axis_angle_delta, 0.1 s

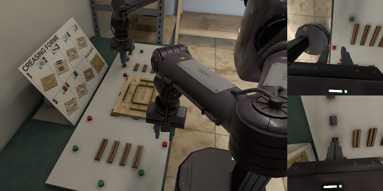R 619 -217 50, 0 0 -100, -100 0 0, 1. L 335 278 137, 0 0 -100, 100 0 0, 32. Base. Camera 295 738 733, 16 -72 -68, -98 -22 0

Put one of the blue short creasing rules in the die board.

right position: -0.2 0.6 2.0; rotation: -0.01 0.02 1.00 3.5; gripper: 0.0
left position: 0.0 0.0 0.0
base: 0.0 0.0 0.0
